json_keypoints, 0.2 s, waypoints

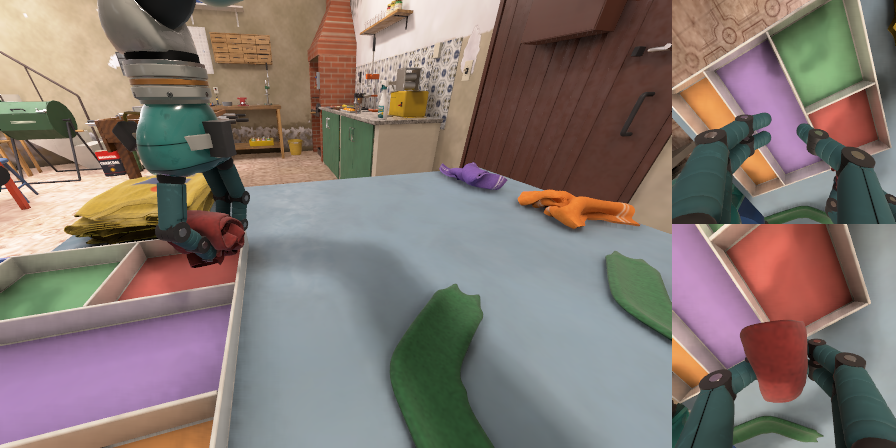R 464 55 89, -1 0 -100, 89 -46 -1, 14, tips 0 -16 144, 12 15 146, -12 15 146. L 419 241 142, 0 0 -100, 87 -50 0, 27, tips 0 23 146, 12 -22 147, -12 -22 147. Base. Head -14 29. Camera 196 -23 243, 85 -22 -48, -25 -97 0
{"right": {"points": [464.9, 55.4, 208.8, 448.8, 62.9, 88.9, 478.8, 47.4, 88.7], "thumb": [0.0, -15.7, 144.4], "index": [11.5, 14.9, 145.8], "middle": [-11.5, 15.4, 145.6]}, "left": {"points": [419.9, 241.2, 261.5, 439.9, 229.2, 141.5, 398.7, 252.8, 141.6], "thumb": [0.0, 22.8, 145.5], "index": [11.5, -21.8, 146.5], "middle": [-11.5, -21.8, 146.6]}, "base": [0.0, 0.0, 0.000], "head": [-0.251, 0.498]}

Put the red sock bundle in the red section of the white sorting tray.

{"right": {"points": [475.0, 74.5, 210.8, 461.1, 82.4, 90.8, 488.7, 65.6, 90.8], "thumb": [0.0, -15.7, 145.4], "index": [11.5, 14.0, 145.8], "middle": [-11.5, 14.4, 145.5]}, "left": {"points": [420.0, 240.9, 262.9, 440.3, 228.8, 142.9, 399.1, 252.5, 143.0], "thumb": [0.0, 22.9, 145.5], "index": [11.5, -21.9, 146.5], "middle": [-11.5, -21.6, 146.5]}, "base": [0.0, -0.1, 0.000]}
